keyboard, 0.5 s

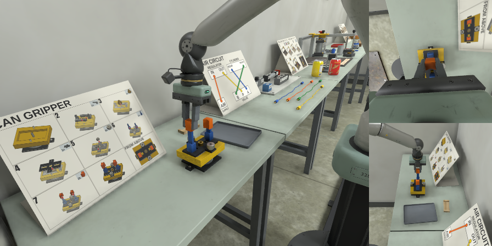R -4 274 598, -10 99 -12, -74 0 67, 24. Camera 1229, -3 41 91, 100 8 0

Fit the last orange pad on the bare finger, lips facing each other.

> f29 x23
